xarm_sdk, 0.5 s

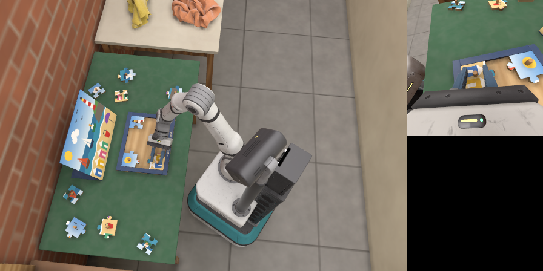R 388 204 44, -27 74 -62, 94 35 1, 34. Base. Camera -77 502 1560, 21 -33 -92, -82 -57 1
arm.set_servo_cartesian([388.0, 203.9, 44.0, 179.2, -51.6, 111.3])
arm.set_gripper_position(266)
base.move(0.0, 0.0, 0.0)

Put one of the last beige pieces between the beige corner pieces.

arm.set_servo_cartesian([384.2, 286.9, 90.9, 179.3, -52.1, 104.6])
